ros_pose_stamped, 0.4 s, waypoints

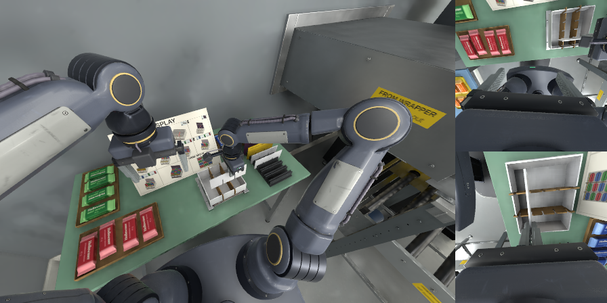R 379 -131 1001, -1 -1 -100, 98 19 -1, 2. L 300 81 1211, 0 0 -100, 0 -100 0, 110. Base. Camera 47 -21 1533, 64 -18 -75, -27 -96 0
right_pose: {position: {x: 0.3793, y: -0.1306, z: 1.0009}, orientation: {x: -0.634, y: -0.773, z: 0.004, w: 0.000}}
right_gripper: {position: 0.0022}
left_pose: {position: {x: 0.3003, y: 0.0814, z: 1.2114}, orientation: {x: -1.000, y: 0.000, z: 0.001, w: 0.001}}
left_gripper: {position: 0.1100}
base: {forward: 0.0000, left: 0.0000, turn_left: 0.000}

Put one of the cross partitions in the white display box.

right_pose: {position: {x: 0.3755, y: -0.1107, z: 1.0001}, orientation: {x: -0.635, y: -0.773, z: -0.003, w: 0.001}}
right_gripper: {position: 0.0002}
left_pose: {position: {x: 0.3002, y: 0.0807, z: 1.2118}, orientation: {x: -1.000, y: 0.000, z: 0.000, w: 0.000}}
base: {forward: -0.0001, left: 0.0001, turn_left: 0.000}
